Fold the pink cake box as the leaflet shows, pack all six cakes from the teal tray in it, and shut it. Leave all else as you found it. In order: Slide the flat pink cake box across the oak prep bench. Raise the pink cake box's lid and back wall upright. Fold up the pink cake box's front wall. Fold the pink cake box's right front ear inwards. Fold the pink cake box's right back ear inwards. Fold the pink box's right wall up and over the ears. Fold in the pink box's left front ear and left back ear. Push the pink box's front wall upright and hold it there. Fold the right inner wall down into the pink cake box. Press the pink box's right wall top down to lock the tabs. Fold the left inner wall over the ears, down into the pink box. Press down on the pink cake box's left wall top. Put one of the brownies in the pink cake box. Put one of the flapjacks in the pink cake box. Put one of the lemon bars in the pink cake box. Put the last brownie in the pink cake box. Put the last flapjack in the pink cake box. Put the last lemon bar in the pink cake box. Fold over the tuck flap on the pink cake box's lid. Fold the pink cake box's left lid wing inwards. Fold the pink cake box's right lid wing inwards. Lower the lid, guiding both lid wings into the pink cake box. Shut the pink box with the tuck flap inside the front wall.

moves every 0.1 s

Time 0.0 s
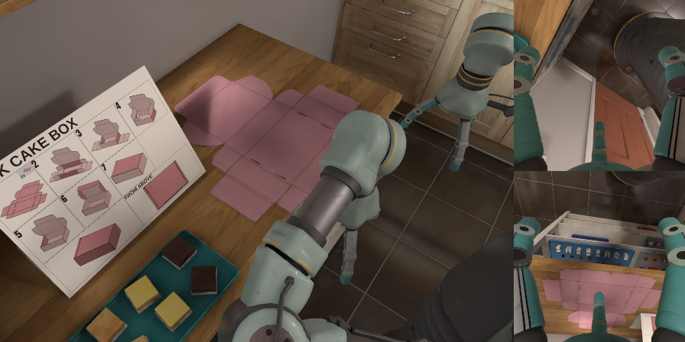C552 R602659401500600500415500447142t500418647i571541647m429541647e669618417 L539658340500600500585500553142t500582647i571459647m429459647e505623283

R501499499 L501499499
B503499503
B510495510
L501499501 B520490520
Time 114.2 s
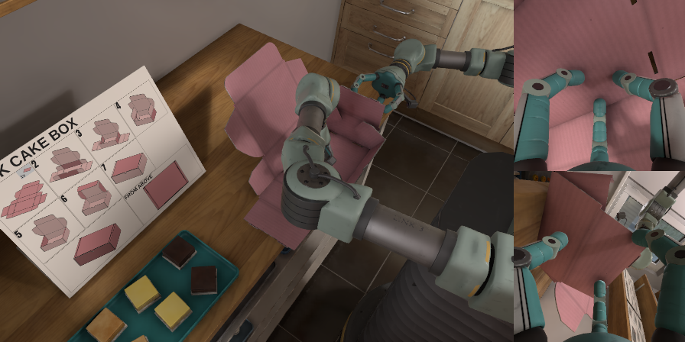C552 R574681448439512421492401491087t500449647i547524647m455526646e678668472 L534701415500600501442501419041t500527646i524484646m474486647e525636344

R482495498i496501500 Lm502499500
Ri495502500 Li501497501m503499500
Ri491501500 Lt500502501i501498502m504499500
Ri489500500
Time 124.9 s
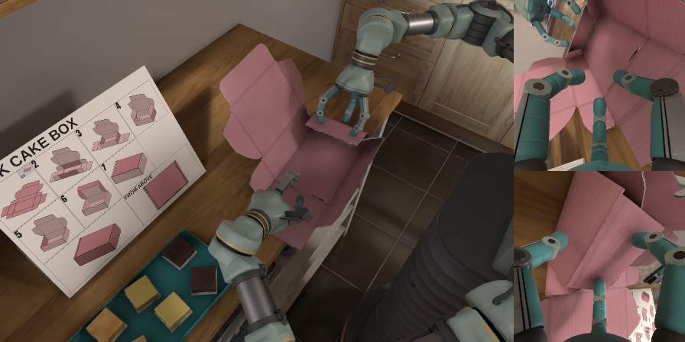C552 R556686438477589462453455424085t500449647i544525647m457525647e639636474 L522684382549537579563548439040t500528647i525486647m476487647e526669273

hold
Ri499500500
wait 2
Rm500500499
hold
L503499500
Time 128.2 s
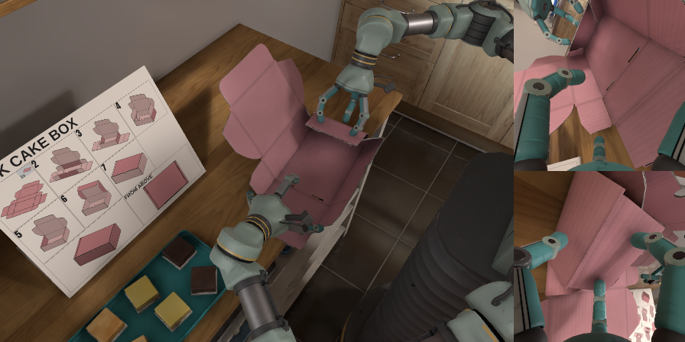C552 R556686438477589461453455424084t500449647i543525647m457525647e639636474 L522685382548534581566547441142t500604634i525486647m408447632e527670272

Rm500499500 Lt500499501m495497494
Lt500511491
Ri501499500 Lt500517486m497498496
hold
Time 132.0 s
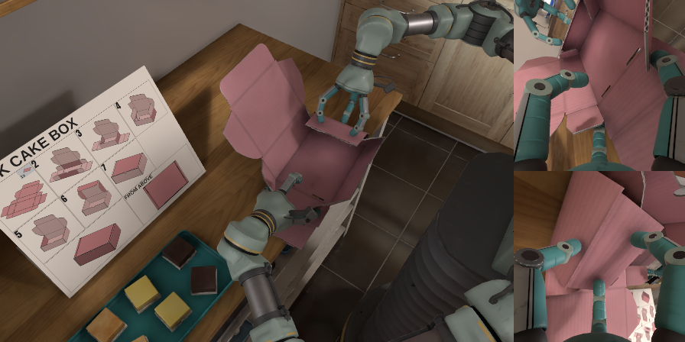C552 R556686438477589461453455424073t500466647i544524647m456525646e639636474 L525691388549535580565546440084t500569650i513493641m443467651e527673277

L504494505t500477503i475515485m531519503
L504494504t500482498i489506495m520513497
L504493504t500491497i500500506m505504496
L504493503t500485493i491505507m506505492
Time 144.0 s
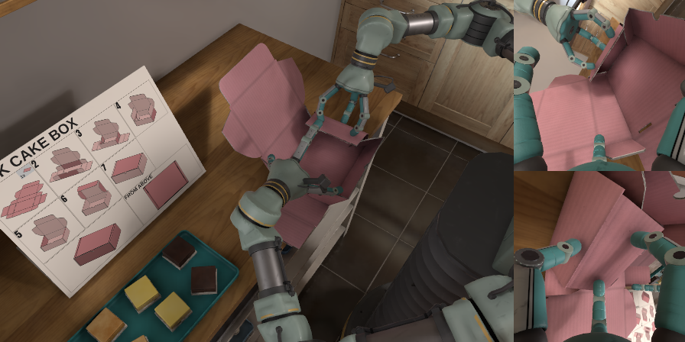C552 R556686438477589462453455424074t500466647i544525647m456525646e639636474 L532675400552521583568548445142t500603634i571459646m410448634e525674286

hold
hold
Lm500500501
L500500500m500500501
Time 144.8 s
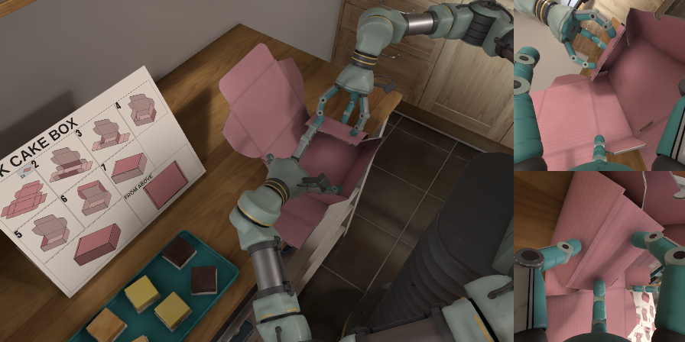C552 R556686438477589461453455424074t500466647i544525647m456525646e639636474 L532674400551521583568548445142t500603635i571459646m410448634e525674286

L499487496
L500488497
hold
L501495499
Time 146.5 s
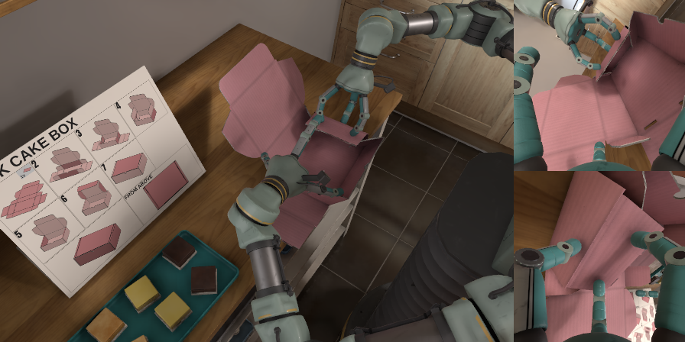C552 R556686438477589461453455424074t500466647i544525647m456525646e639636474 L531671399551521583568549445142t500612626i571459646m402444627e524672285

L489504480499500500500
L485508474498500501500
L485513476
L487521479498500502500
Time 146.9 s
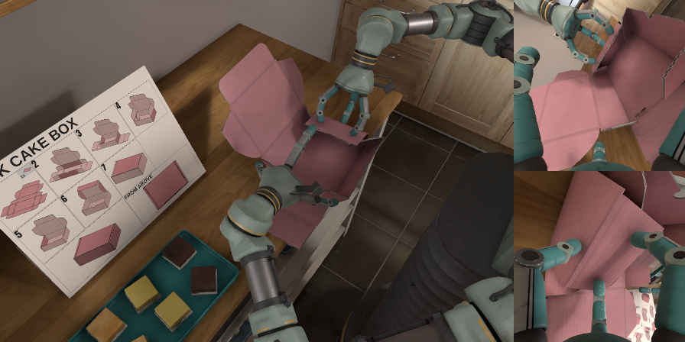C552 R556686438477589461453455424073t500466647i544525647m456525646e639636474 L527673392551523583568548445142t500612626i571459646m402444627e525671280

L490528483498500502500
L494531490498500502500
L499532497498500501500
L506527506
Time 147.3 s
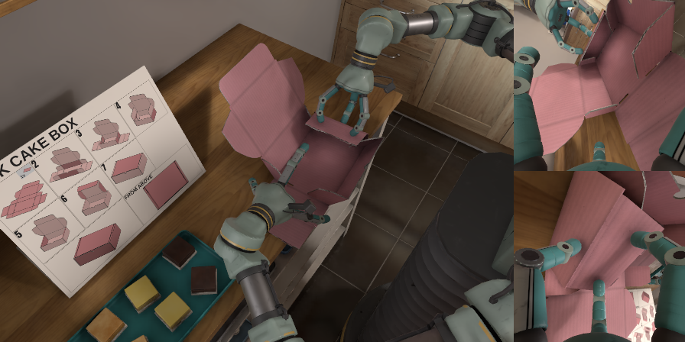C552 R556686438477589461453455424073t500466647i544525647m456525646e639636474 L524683388551525582567548444142t500612626i571459646m402444627e527673277

L511522512
L513515517
L514508520
L513504520
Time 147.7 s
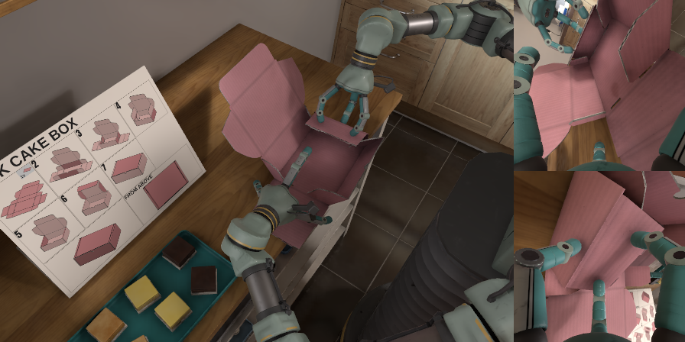C552 R556686438477589461453455424074t500466647i544525647m456525646e639636474 L528689393551526582567548443142t500612626i571459646m402444627e528677281

L512501519
L511499516
L510498514
hold
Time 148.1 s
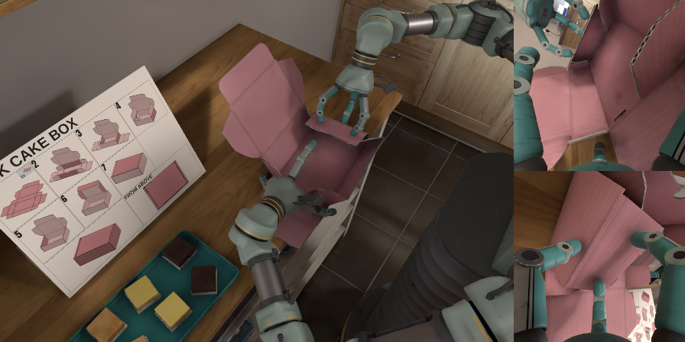C552 R556686438477589461453455424074t500466647i544525647m456525646e639636474 L531690398551526582567548443142t500612626i571459646m402444627e527678285

hold
hold
hold
hold
L502499502
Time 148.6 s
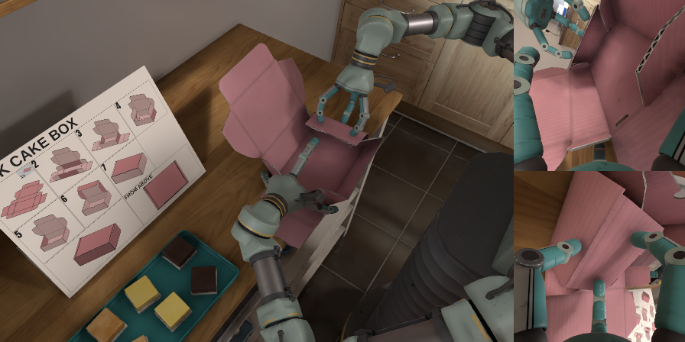C552 R556686438477589461453455424074t500466647i544525647m456525646e639636474 L532689400551526582567548443142t500612626i571459646m402444627e527678286

L503499503
Rt500498500i501501500m499501500 L503500504
Rt500497500i503502500m497502500 L503500503
R501498500497500502500t500495500i504502500m496502500 L503500503
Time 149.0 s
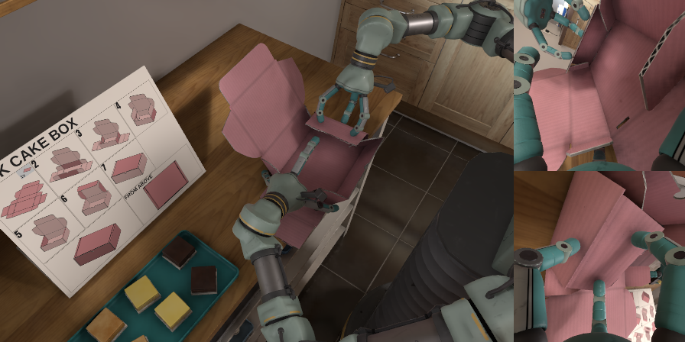C552 R556686438477589461453455424076t500464647i545526647m456525646e639636474 L532690401551526582567548443142t500612626i571459646m402444627e527678287

R501496500493500505500t500488500i508505500m492505500 L504499503
R501495501489500507500t500477500i516510500m483510500 L503499502
R502494502488501508500t500478500i519511499m481511499
R501494502487501508500i515509498m483510498
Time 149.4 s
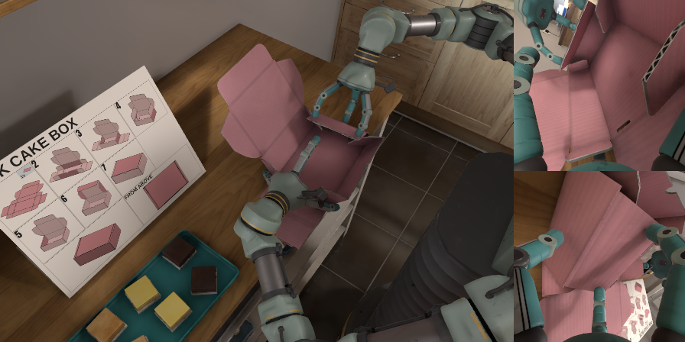C552 R556684438471583452457444430117t500442647i562535647m439535646e643640475 L533690402551526582567548443142t500612626i571459646m402444627e527679288

R501494502487501508500i504502499m489506498
R502495502487500508500i498499500m502499500
R503496503487500508500i496498501m508495501 Lt500499501
R504496504488500508500i496498501m510494501
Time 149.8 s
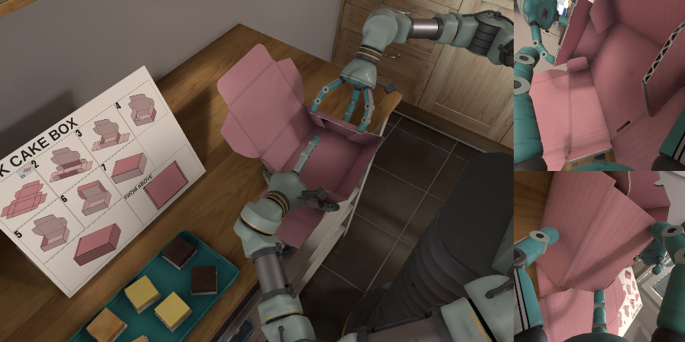C552 R556683439464572441462430439121t500439647i563536646m437536646e647645476 L533690402551526582567548443142t500612626i571459646m402444627e527679288

R504497504488501508500m508495501
R505497505487500508500i497498500m507496501
R506498506487500509500i496498500
R506498507487500509500i495497500m504498501
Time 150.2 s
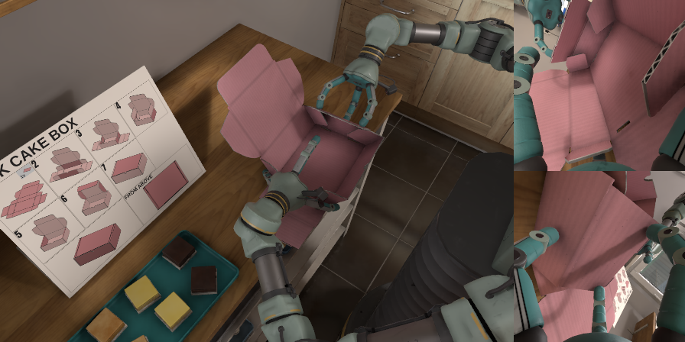C552 R557682441458559431469419450113t500439647i559534646m444532646e652651476 L533690402551526582567548443142t500612626i571459646m402444627e527679288

R506498508488500508500i494497501 Lt500499500
R507498509488500508500i495497500 Lt500498501
R508498508487500508500
R507499508487500508500m499501500
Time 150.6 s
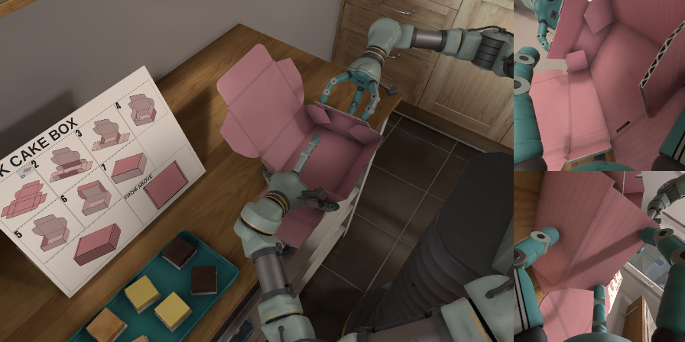C552 R559681443453545424476411462108t500439647i553531646m446531647e656656476 L533690402551526582567548443142t500611627i571459646m402444626e527679288

R506500507487500508500m498501500 Lt500501500
R506501507487500508500
R505502506487500508500 Lt500502499
R505502506488501508500
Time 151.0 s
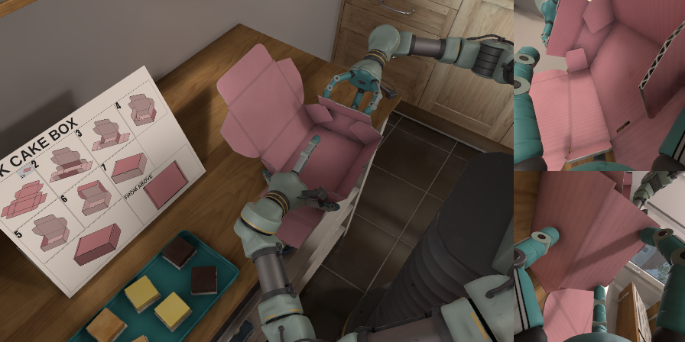C552 R561682446450529419484404475109t500439647i553530646m444532647e658662474 L533690402551526582567548443142t500612626i571459646m402444626e527679288

R504501505488500508500m501499500 Lt500500499
R505501505488500508500m502499500 Lt500499500
R505501505488500508500i499500501m500500499
R504501503491501506500t500504500i494497500m504498500
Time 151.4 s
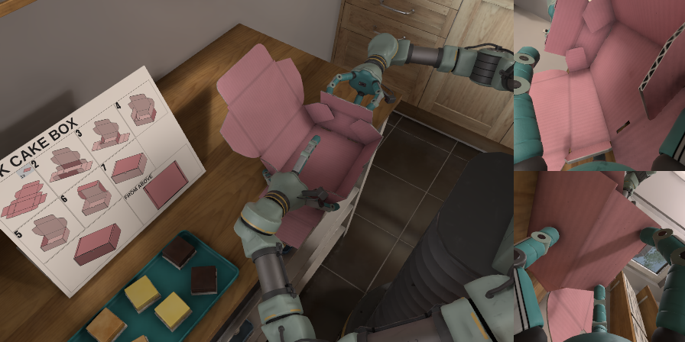C552 R562682448448516416491401487108t500439647i553530646m445532647e658667472 L533690402551526582567548443142t500611626i571459646m402444626e527679288

R502500501t500508500i489494501m509495501 Lt500501500
Rt500508500i490494500
Rt500497500i505503500m499501500 Lm501500501
Rt500493500
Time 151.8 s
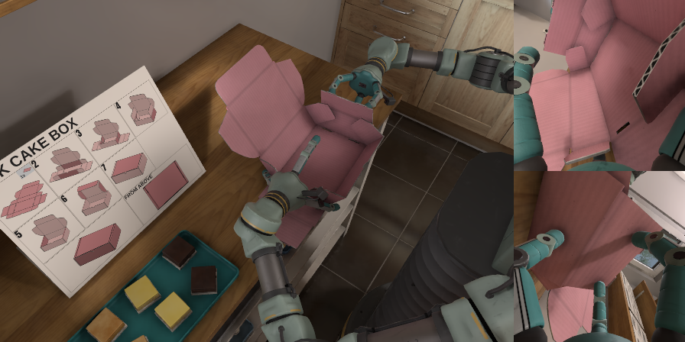C552 R562682448447511416494401491096t500443647i547527647m451529648e659669471 L533690402551526582567548444142t500612626i571459646m402443626e527679288

Rt500492500m495503499 Lm502500502
Rt500495499 Lm503501502
Rt500499500 Lm503502503
R502498499t500501500
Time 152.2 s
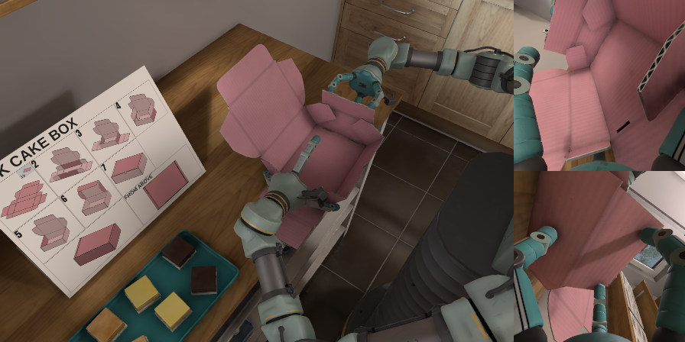C552 R562682448447511416494401491108t500437646i553531647m447531647e659669471 L533690402551526582567548444142t500612626i571459646m404444628e527679288

Rt500502500 Lm502502502
Rt500502500 Lm501501501
Rt500502500 Lm499500499
R501498499 Lt500499500m497498497
Lt500498500m497497496
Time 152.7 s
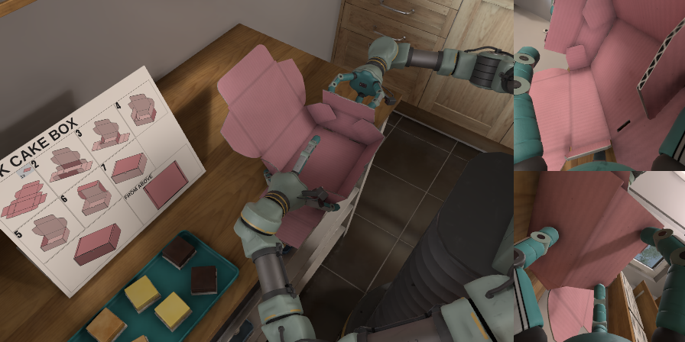C552 R562682448447511416494401491107t500438646i553531647m447531647e659669471 L533690402551526582567548443142t500612626i571459646m404445628e527679288

Lt500497501m497496496
Lt500499500m499498498
Lt500501500m498499498
R501498499t500495500i504502500m495503500 Lt500502499m500501500
R503494502t500490500i512507500m488507500 Lt500502500
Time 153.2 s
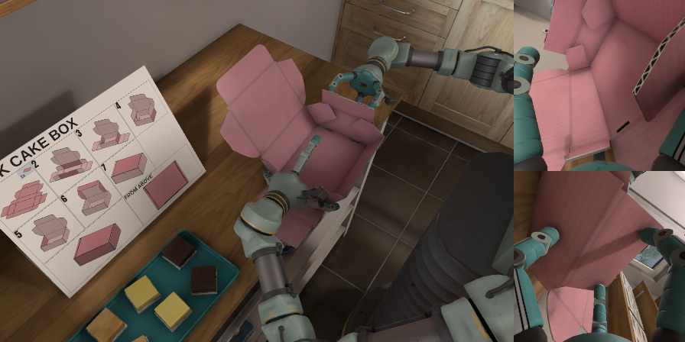C552 R562682448447511416494401491107t500439646i553531647m447531647e659669471 L533690402551526582567548443142t500611627i571459646m403443626e527679288

R505490504t500480500i516509500m482510500 Lt500501500
R505487504t500483500i514508500
R505486502 Lm497498497
R504485499501501500500i502501500 Lm496498496
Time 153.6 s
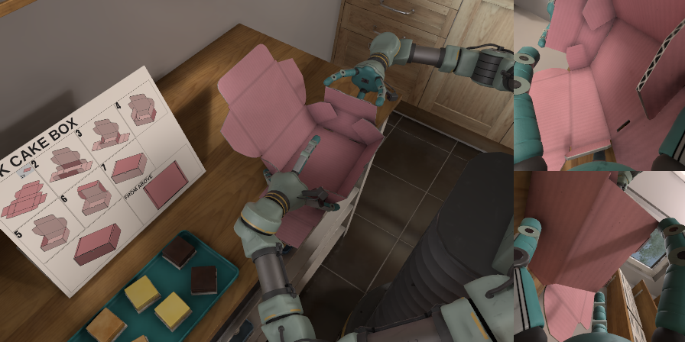C552 R563679450447511416494401491142t500418647i571541647m429541647e660667472 L533690402551526582567548443142t500612626i571459646m403444628e527679288

R504486497502502499500
R503489497 Lm499500500
Rt500501500 Lm501500501
hold
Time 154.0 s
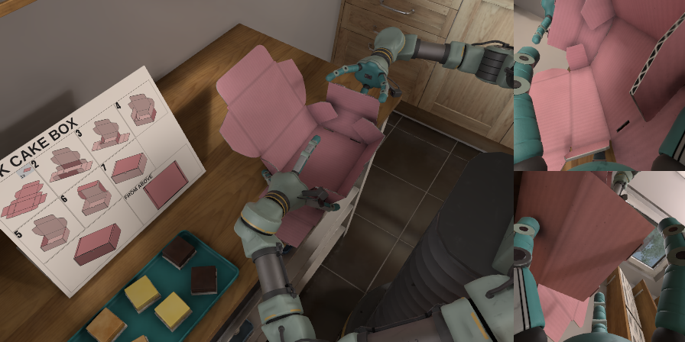C552 R564676449446512417493401490142t500417646i571541647m428541647e662666473 L533690402551526582567548443142t500612626i571459646m401443625e527679288

hold
Lm501501501
hold
L500498497
L498498495
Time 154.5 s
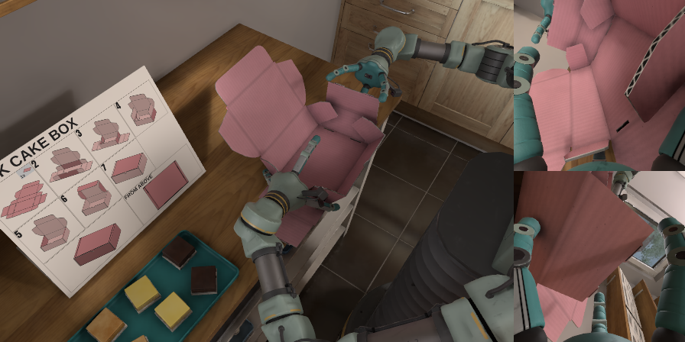C552 R564675449446512417493401490142t500418646i571541647m428541647e662666473 L533690402551526582567548443142t500612626i571459646m403444627e527679288

L496498492e500502498
L495498490
L494498488498501501500
L492498486496501503500
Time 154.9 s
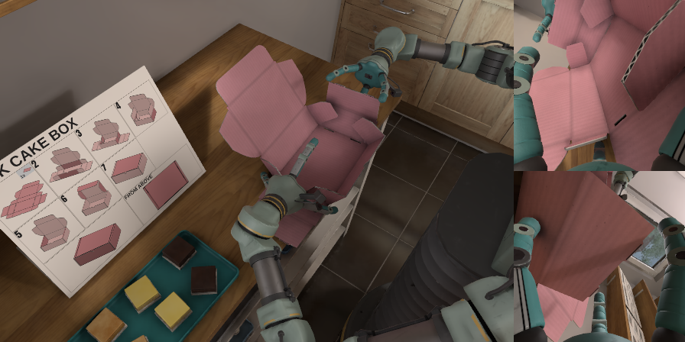C552 R564676449446513417493401490142t500418646i571541647m428541647e662666473 L531690400551526582567548443142t500612626i571459646m403444627e527679286

L489498483495502504500
L487498480494502504500
L490498483495502503500
L494498488497501502500
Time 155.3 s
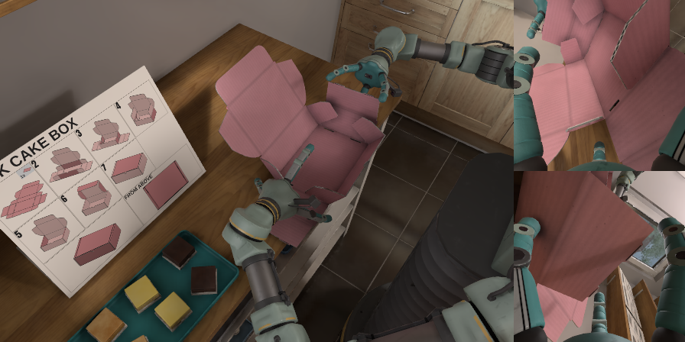C552 R564675449446513417493401490142t500418646i571541647m428541647e662666473 L528690394551533579564547439142t500612626i571459646m403444627e526674283

hold
hold
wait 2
R501500499
R501502498
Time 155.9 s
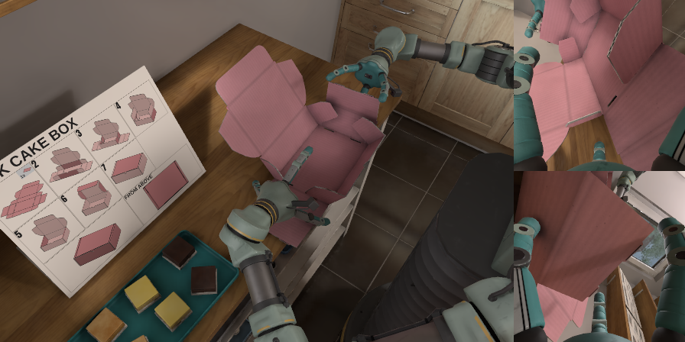C552 R564675449446513417493401490142t500418646i571541647m428541647e662666473 L527690393551534579563547438142t500612626i571459646m403444627e525673282

R501503498
R500503498
R500503498
R500503498
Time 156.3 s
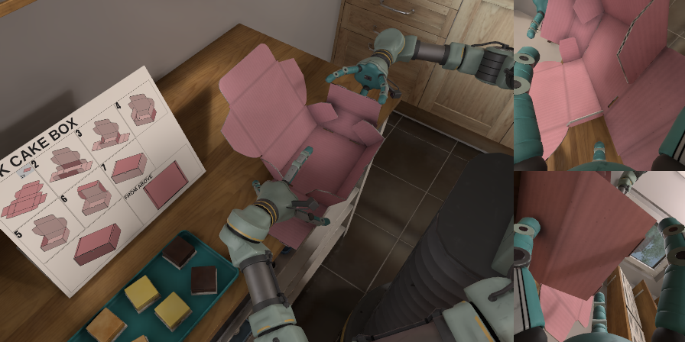C552 R564677449446512417493401490142t500418646i571541647m428541647e662667473 L527690393551534579563547438142t500612626i571459646m403444627e525673282

hold
hold
hold
hold
L500497500t500468519i492505500m534519519
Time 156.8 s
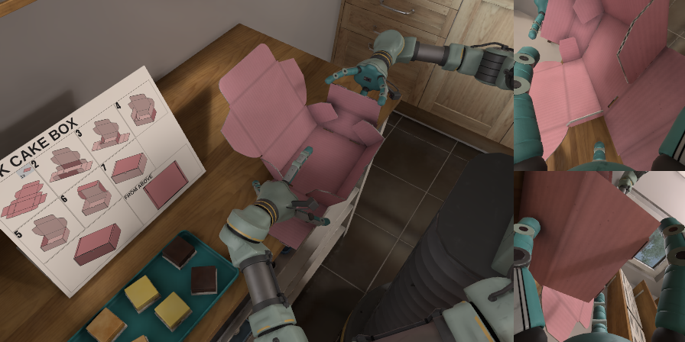C552 R564678449446512417493401490142t500418646i571541647m428541647e662667473 L527690393551534579563547438142t500612626i571459646m403444627e525673282

L500496501t500458520i489507500m537521519
L500495502t500463516i490506500m532518515
L501495502i491506500m519511505
Lt500494501i490506500m514508502
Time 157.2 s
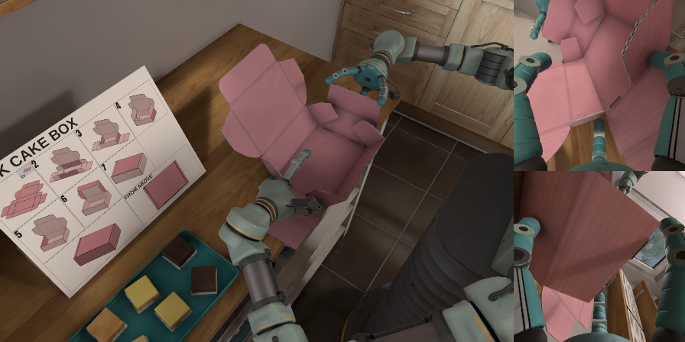C552 R564678449446512417493401490142t500418646i571541647m428541647e662667473 L527689393551534579563547438125t500571646i559466647m439464646e525673282

L502496501t500497501i490506500m512507501
L502495501t500498500i491505500m510506500
L502494501t500497500i496502500m503502500
L501494501t500494500i496502500m504502500
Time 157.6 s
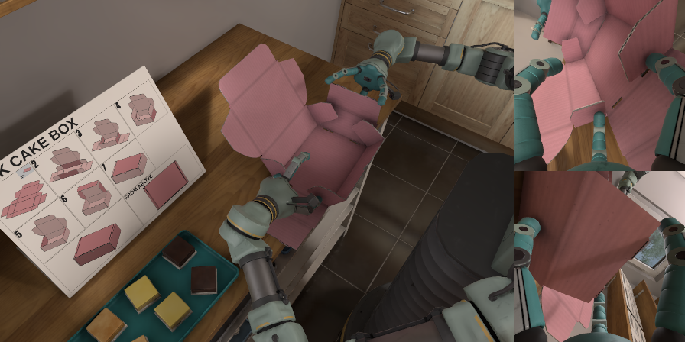C552 R564678449446512417493401490142t500418646i571541647m428541647e662667473 L527688394551534579563547438105t500568647i549472647m451472647e525672283

L502495502t500490500i498501500
L505496505t500488500
L508497508t500490500i487508499m513508499
L510498510t500482499i474515495m526515495
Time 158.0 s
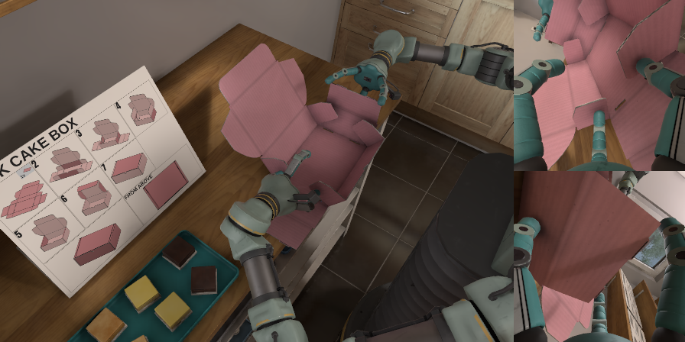C552 R564678449446513417493401490142t500418646i571541647m428541647e662667473 L527687395551534579563547438095t500557647i547473647m453473647e524672284

L511498511t500476497i468518491m533519491
L511499513t500481497i484509496m517510496
L511498514t500495499i503498502m498499502
L511498514t500507501i515491505m485491505
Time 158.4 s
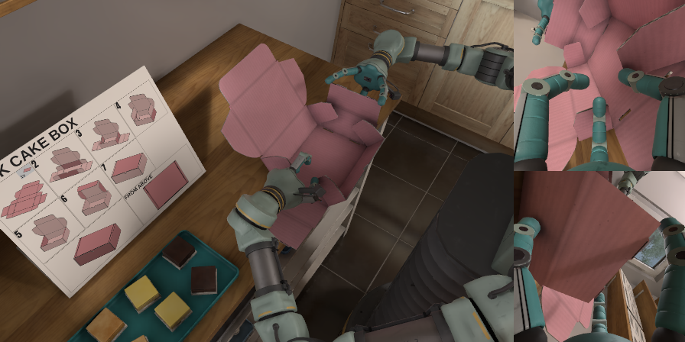C552 R564678449446513417493401490142t500418646i571541647m428541647e662667473 L530687399551534579563547438036t500534644i519489641m481489641e524673287

L512497515t500512502i516491505m483490505
L511498514t500511501i513493502m486492502
L510498514t500508501i510495501m490494501
L507498510t500506500i507496500m492495500
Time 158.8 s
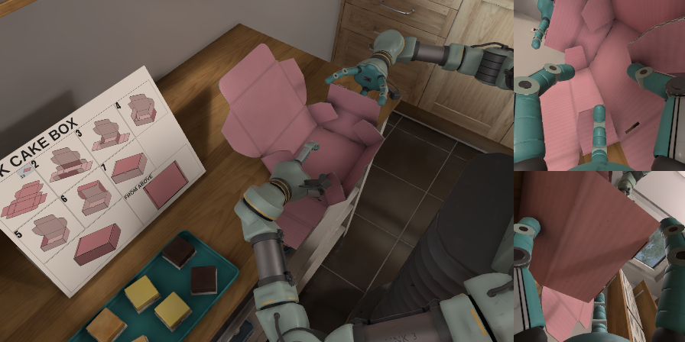C552 R564678449446513417493401490142t500418646i571541647m428541647e662667473 L534686404551534579563547438073t500547646i538479646m463479646e524674291

Lt500504500i506496500m494496500
Lt500504500m495497500
Li503498500
Li502499500
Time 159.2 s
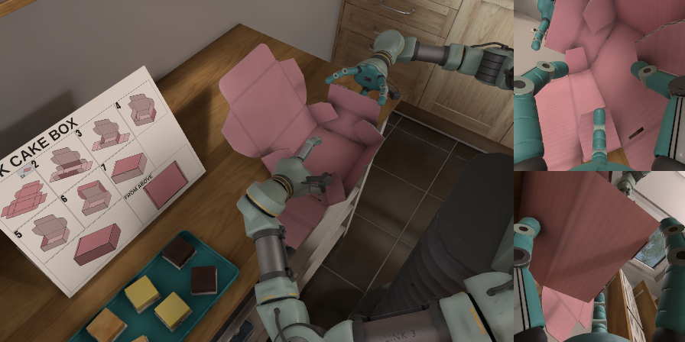C552 R564678449446512417493401490142t500418646i571541647m428541647e662667473 L535686406551534579563547438084t500551646i543475646m457475646e524674292

Li502499500m498499500
Lt500502500m498499500
hold
hold
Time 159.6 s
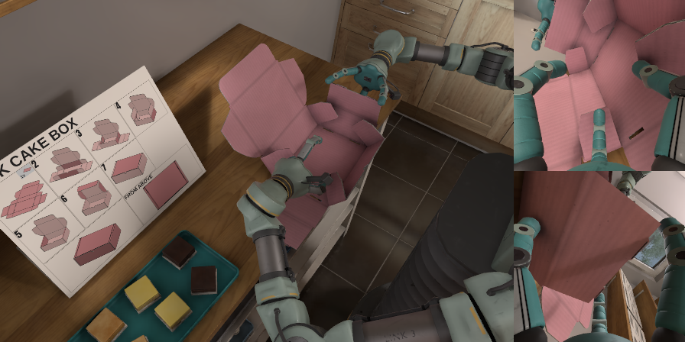C552 R564678449446513417493401490142t500418646i571541647m428541647e662667473 L535686406551534579563547438087t500552646i545474646m456475646e524674292

L500499498m498499500
hold
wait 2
Li501499500
hold
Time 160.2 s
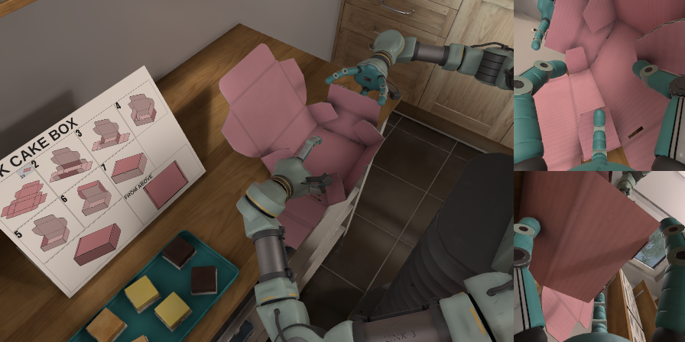C552 R564678449446513417493401490142t500418646i571541647m428541647e662667473 L535686406551534579563547438088t500552646i545474646m455474646e524674292

Lt500509501m490494500
Lt500511500m488493499
Lt500514499m485491498
Lt500517497m485491497
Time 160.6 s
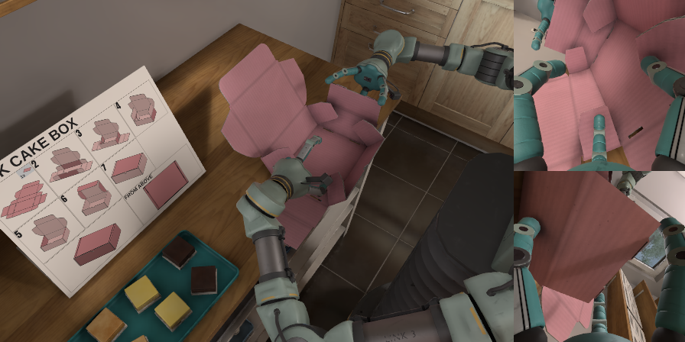C552 R564678449446513417493401490142t500418646i571541647m428541647e662667473 L535686406551534579563547438103t500562647i546473646m445468646e524674292

Lt500516497m485491496
Lm487493496
Lt500505500m492496498
Lt500497503m499500501
